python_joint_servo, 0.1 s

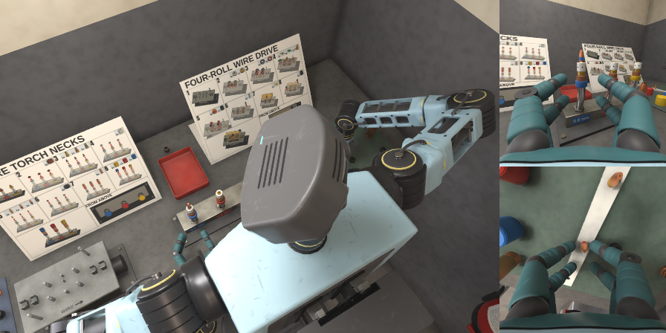R joints 65 83 -102 113 -109 58 -77, 347 -379 26, 0 0 -100, 38 -92 0, 19, tips 18 -17 131, 19 18 131, -19 17 131, -19 -17 131. L joints 29 55 -121 111 -101 -92 -140, 290 150 120, 90 -38 22, -39 -92 0, 42, tips 19 29 131, 19 -30 132, -19 -29 131, -19 29 131. Torso joints 783. Base. Camera -88 165 1079, 45 -23 -86, -49 -87 -2
right.servo_j([1.137, 1.445, -1.778, 1.964, -1.904, 1.008, -1.340])
right.gripper.move(0.019)
right.move_thumb(0.018, -0.017, 0.131)
right.move_index(0.019, 0.018, 0.131)
right.move_middle(-0.019, 0.017, 0.131)
right.move_ring(-0.019, -0.017, 0.131)
left.servo_j([0.507, 0.959, -2.104, 1.934, -1.765, -1.597, -2.449])
left.gripper.move(0.042)
left.move_thumb(0.019, 0.029, 0.131)
left.move_index(0.019, -0.030, 0.132)
left.move_middle(-0.019, -0.029, 0.131)
left.move_ring(-0.019, 0.029, 0.131)
torso.move(0.783)
base.move(0.000, 0.000, 0.000)

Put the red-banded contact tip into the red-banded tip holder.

right.servo_j([1.135, 1.446, -1.778, 1.964, -1.906, 1.006, -1.340])
right.gripper.move(0.017)
right.move_thumb(0.018, -0.015, 0.131)
right.move_index(0.019, 0.015, 0.131)
right.move_middle(-0.019, 0.015, 0.131)
right.move_ring(-0.019, -0.015, 0.131)
left.move_index(0.019, -0.029, 0.131)
left.move_middle(-0.019, -0.028, 0.131)
